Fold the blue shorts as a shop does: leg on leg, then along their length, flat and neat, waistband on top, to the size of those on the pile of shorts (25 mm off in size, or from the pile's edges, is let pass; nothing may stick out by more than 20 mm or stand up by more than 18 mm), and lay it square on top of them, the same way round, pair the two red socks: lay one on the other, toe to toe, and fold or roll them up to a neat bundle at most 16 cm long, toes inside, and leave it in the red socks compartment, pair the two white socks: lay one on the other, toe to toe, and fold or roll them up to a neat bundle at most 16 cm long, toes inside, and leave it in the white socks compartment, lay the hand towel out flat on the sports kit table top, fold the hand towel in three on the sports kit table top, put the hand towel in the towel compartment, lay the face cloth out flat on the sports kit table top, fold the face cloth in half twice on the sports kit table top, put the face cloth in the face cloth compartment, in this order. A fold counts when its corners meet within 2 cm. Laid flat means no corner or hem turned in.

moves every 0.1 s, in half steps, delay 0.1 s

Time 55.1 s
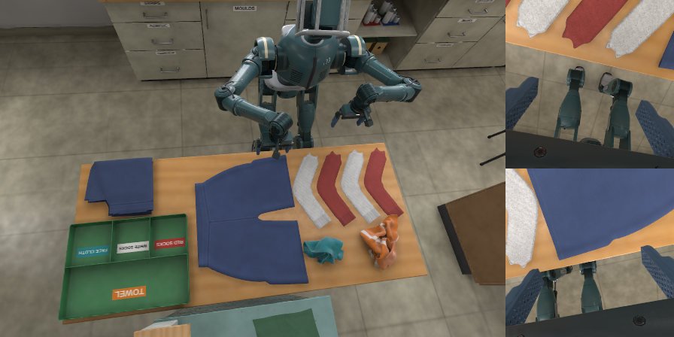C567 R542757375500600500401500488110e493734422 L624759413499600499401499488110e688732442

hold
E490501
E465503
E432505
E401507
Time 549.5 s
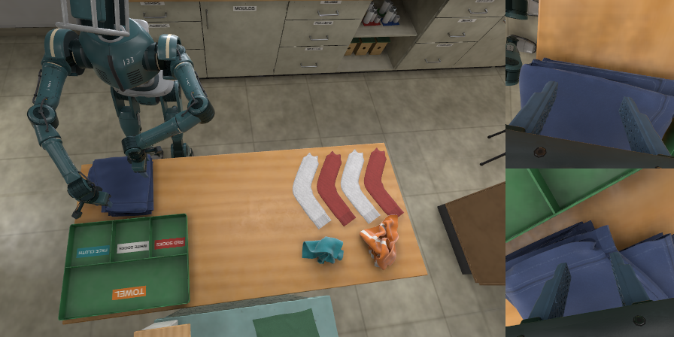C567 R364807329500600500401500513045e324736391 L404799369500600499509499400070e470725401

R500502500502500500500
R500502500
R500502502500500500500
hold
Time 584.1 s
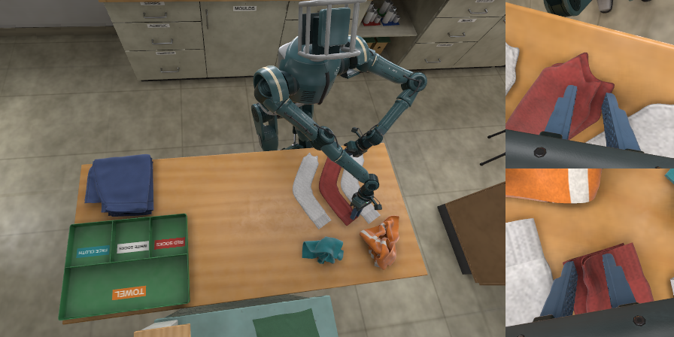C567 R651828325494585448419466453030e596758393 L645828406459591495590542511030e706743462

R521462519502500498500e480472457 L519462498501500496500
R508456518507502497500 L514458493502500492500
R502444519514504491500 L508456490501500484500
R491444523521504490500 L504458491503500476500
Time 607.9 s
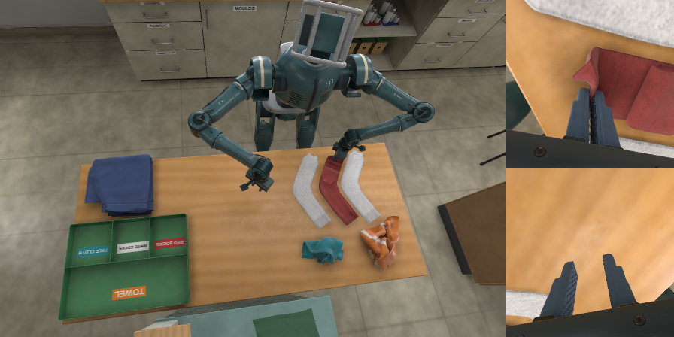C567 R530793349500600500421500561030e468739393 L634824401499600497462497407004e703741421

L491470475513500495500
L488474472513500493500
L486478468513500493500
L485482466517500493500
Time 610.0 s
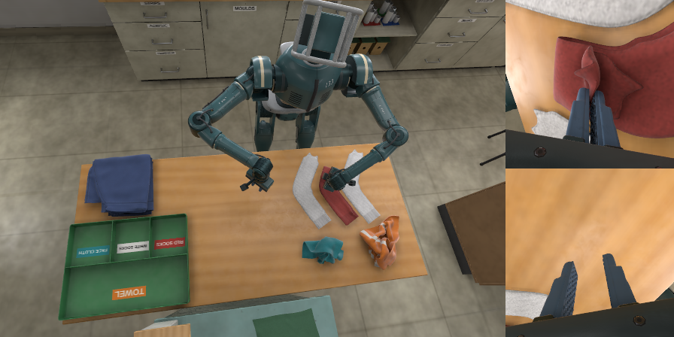C567 R530793349500600500421500561030e468739393 L623824374518588543466547418004e670744390

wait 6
L500500500500500500528
hold
hold
hold
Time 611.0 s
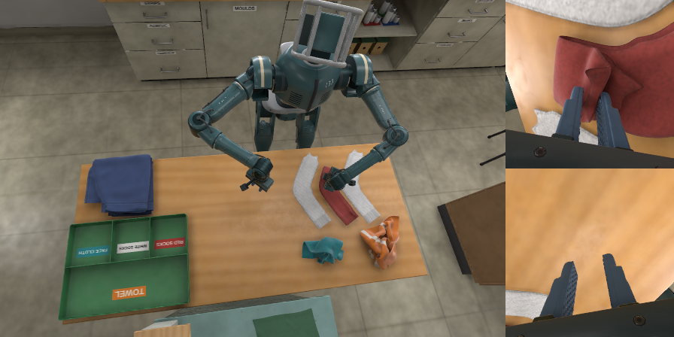C567 R530793349500600500421500561030e468739393 L623824374518589543466547418021e670744390

hold
hold
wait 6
L493492487
L490478478
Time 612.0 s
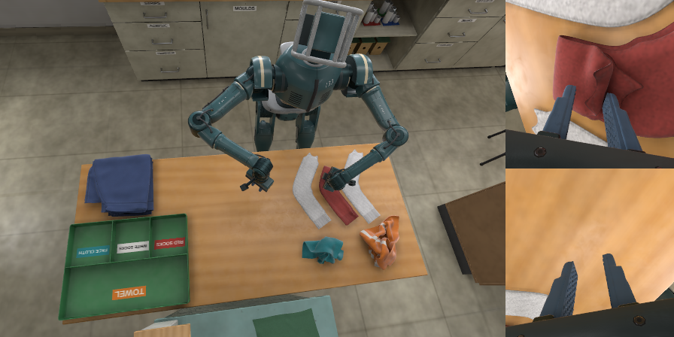C567 R530793349500600500421500561030e468739393 L623824374518588543466547418032e670744390

L488460480492500502500
L494446491485500505500
L501444506475500509500
L509450517470500512500
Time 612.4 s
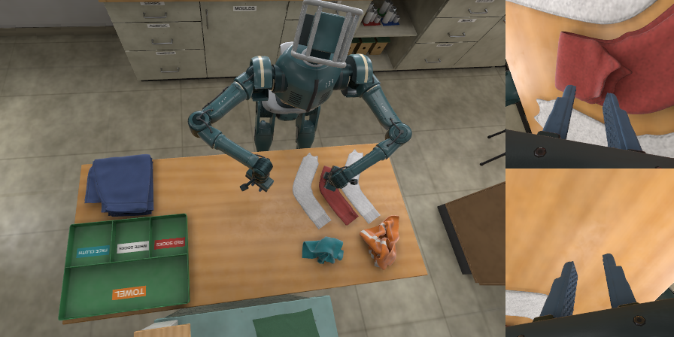C567 R530794349500600500421500561030e468739393 L621815370516592536465539415032e670740390

L516462532468500512500
L521474545470500512500
L521486547478500510500
L519492537485500507500
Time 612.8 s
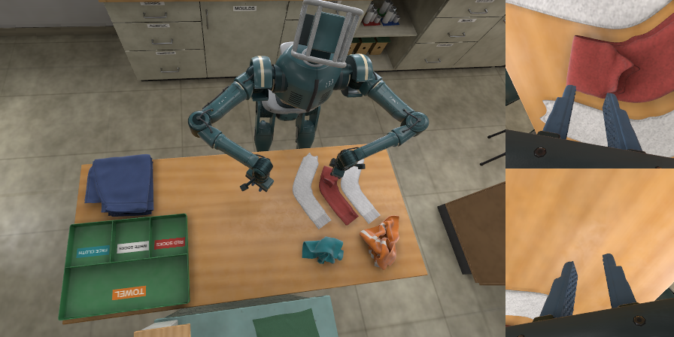C567 R530793349500600500421500561030e468739393 L625807378507599514462516409032e685732399

L512496520493500503500
hold
hold
hold
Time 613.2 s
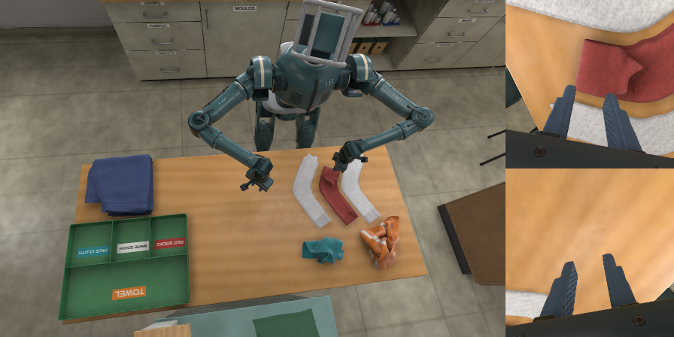C567 R530793349500600500421500561030e468739393 L627806382505600509462510408032e692732405

L507520503493500503512
L511540506485502507500e525512524
L512550508481502510500
L507550507481500508500
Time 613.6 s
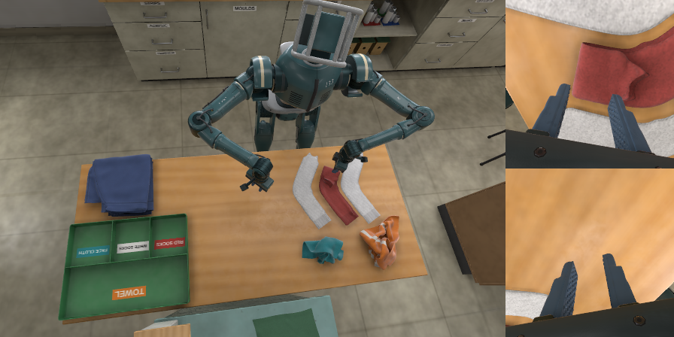C567 R530793349500600500421500561030e468739393 L628810382502600504462504408044e694733407

L503548507483500507500
L499540506485500507500
L499524504
hold
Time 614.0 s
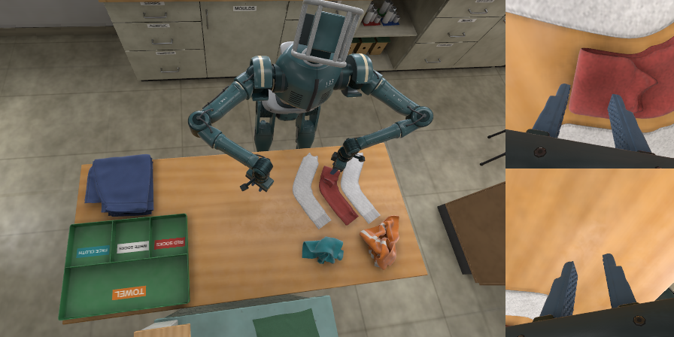C567 R530793349500600500421500561030e468739393 L629821384496599490462490408044e697739412

L500502500
hold
hold
L500504500498500500500
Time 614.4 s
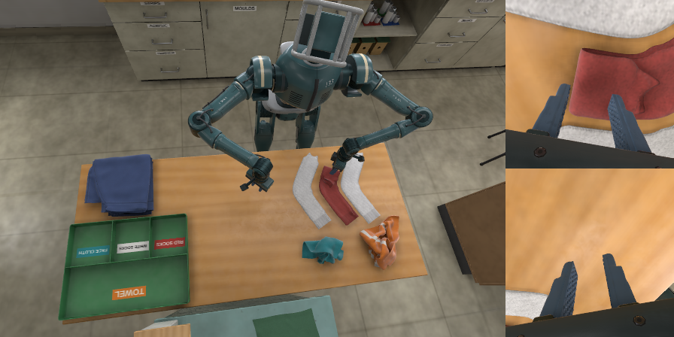C567 R530793349500600500421500561030e468739393 L629821384496599490462490408044e698739412

L502510498
L502516500498500500500
L501518504496500501500
L499520504496500501500
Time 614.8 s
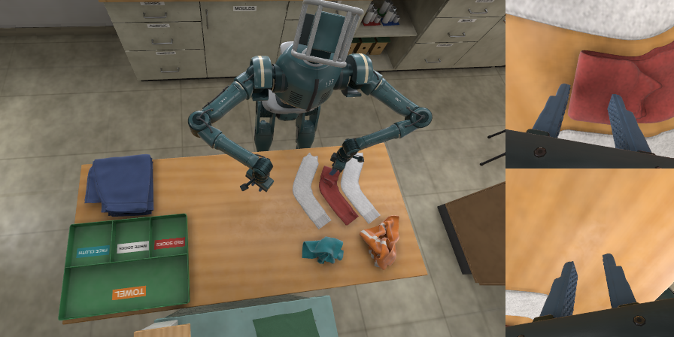C567 R530793349500600500421500561030e468739393 L629824384496599489462488408044e698740412

L499520504496500501500
L500516502
L502512502498500502500
hold
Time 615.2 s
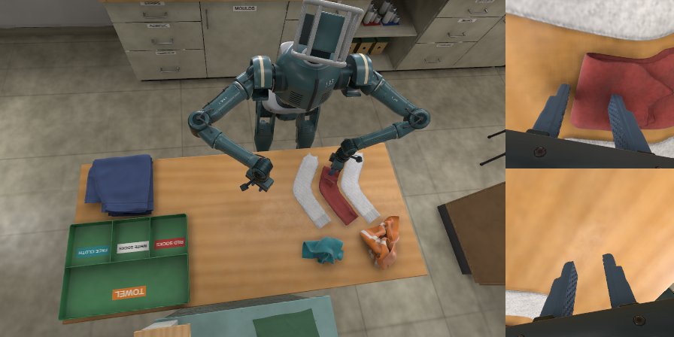C567 R530793349500600500421500561030e468739393 L629827385495599486462486409044e698743413

hold
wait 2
L500504498
L500506498
L500508500
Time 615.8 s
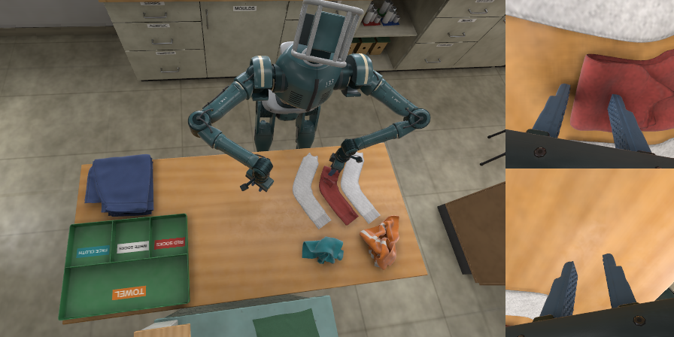C567 R530793349500600500421500561030e468739393 L629828385494599486462485409044e698743413

L500506500
L500506500
hold
L500506500
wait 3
L500506498500500500460
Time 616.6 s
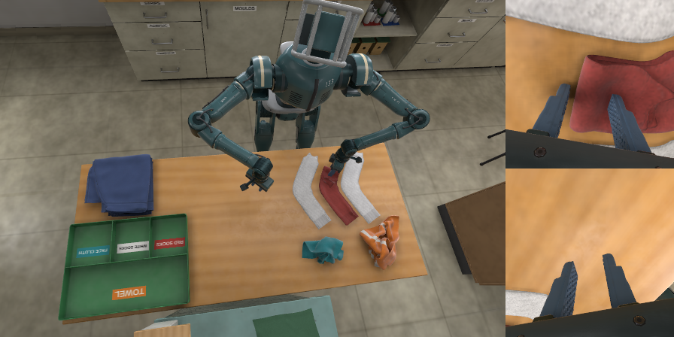C567 R530793349500600500421500561030e468739393 L629829384494599486462485409044e698744413

L497506494500500500460
L496506491500500500461
L497506493
L497506494
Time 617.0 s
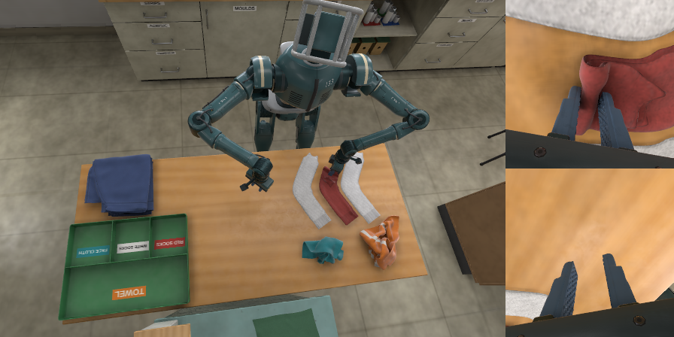C567 R530794349500600500421500561030e468739393 L628829382494599485462484409017e697744413

L497508494
L497508493
L496506491
L497506493
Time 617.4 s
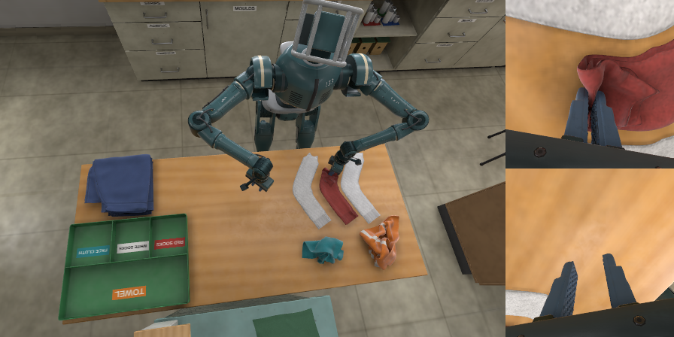C567 R530793349500600500421500561030e468739393 L628828381494599485462484409006e696744411

hold
L500506498
hold
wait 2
L500494500504498499500
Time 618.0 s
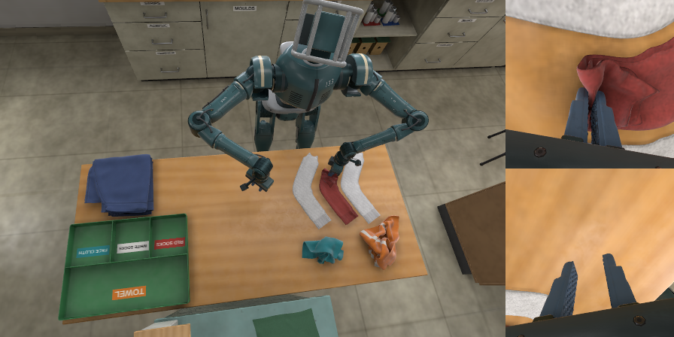C567 R530793349500600500421500561030e468739393 L627828380494599485462484409006e696744411

L500486498506494497500
L499476494507492497500
L500468492507490497500
L502464489509488496500
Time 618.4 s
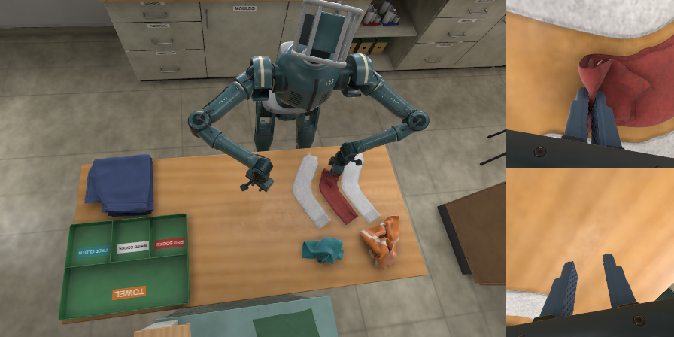C567 R530793349500600500421500561030e468739393 L627825379497599489466489407006e695742410

L502464489510484498500
L501464484512480498500
L502468477511480496500
L501472473512478498500
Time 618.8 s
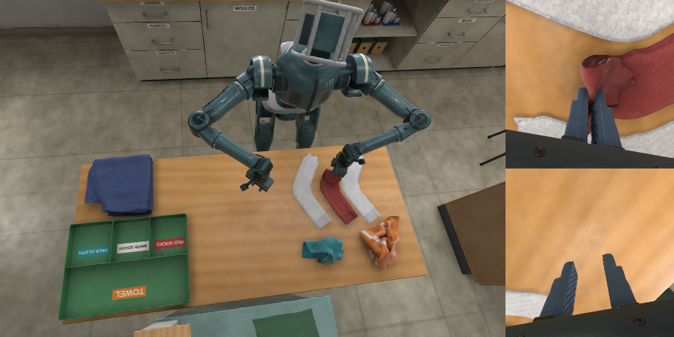C567 R530793349500600500421500561030e468739393 L628817376499600496477496403006e694739408

L501478473512476498500
L500480469514474499500
L502484467514474499500
L501488463514472499500
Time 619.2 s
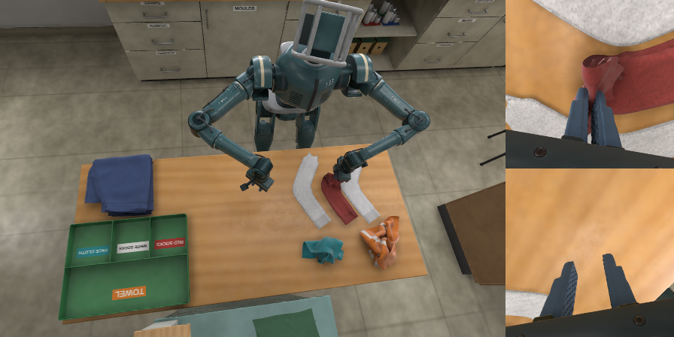C567 R530793349500600500421500561030e468739393 L628812370500600506495506400006e691737404

L499494464516472499500
L499500464516474501500
L501508465517474503500
L502514469517474503500
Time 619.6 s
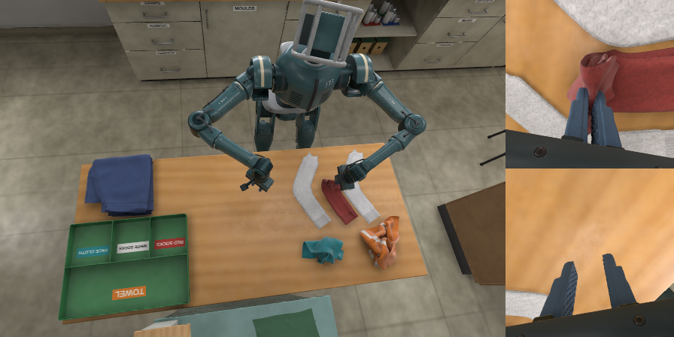C567 R530793349500600500421500561030e468739393 L628812362498598517514518403006e686737400

L503516473515474503500
L503518475515474505500
L503520475515474505500
L505524475515476505500
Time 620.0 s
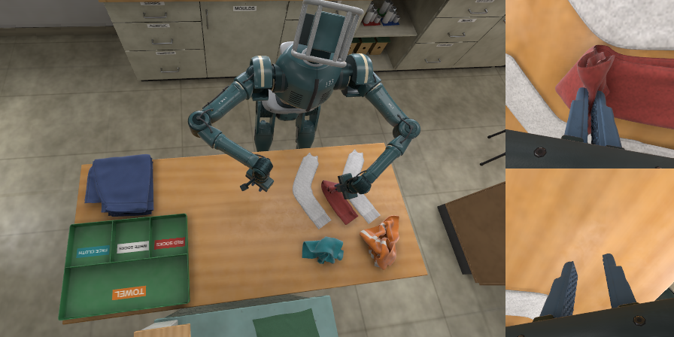C567 R530793349500600500421500561030e468739393 L629815356490595528531530410006e681741397

L506528477515478505500
L506528480513480506500
L507526484511482506500
L504520489509486504500
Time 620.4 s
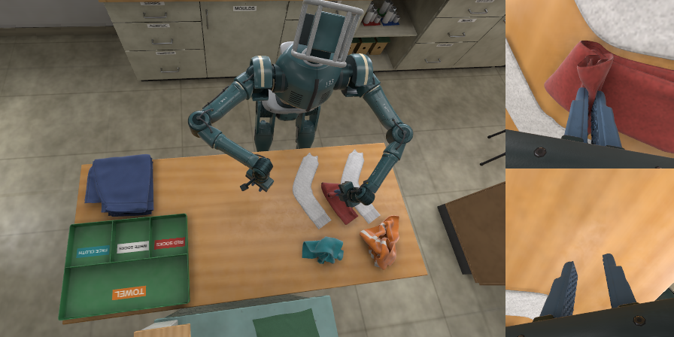C567 R530793349500600500421500561030e468739393 L630821352482591536543541419006e677747395

L501518494507488503500
L499510494
hold
hold
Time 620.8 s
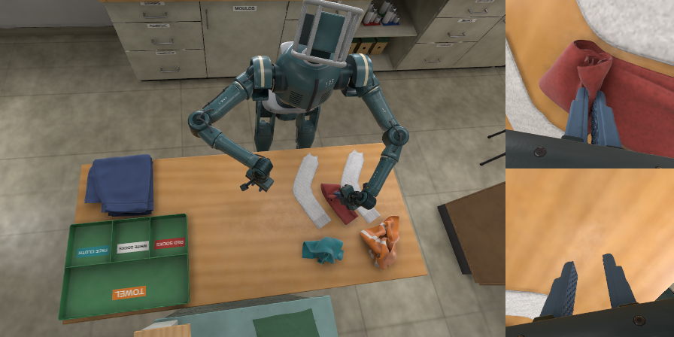C567 R530793349500600500421500561030e468739393 L631824350477589539548545424006e674750394

hold
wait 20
L500500500500500502518
hold
hold
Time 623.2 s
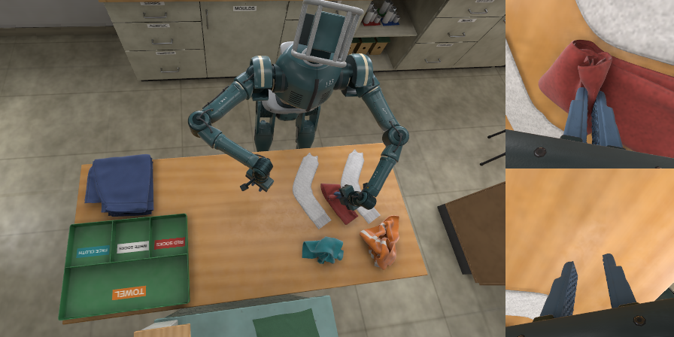C567 R530793349500600500421500561030e468739393 L631824350477589538547545424012e674750394

hold
hold
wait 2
L505496493500500498500
L510494486
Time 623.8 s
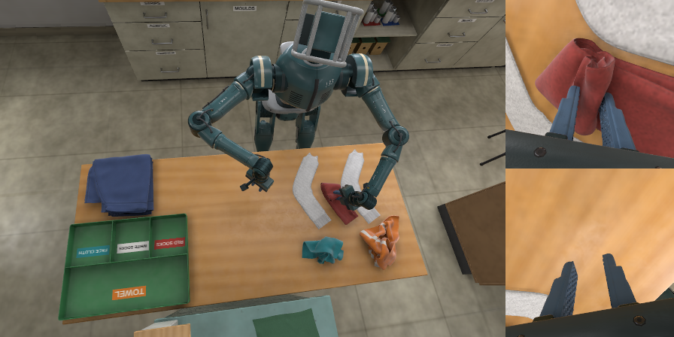C567 R530793349500600500421500561030e468739393 L631824350477589539547545424024e674750394

L514492479495498497500
L516490475491498496500
L517488472491500494500
L517486472490500492500
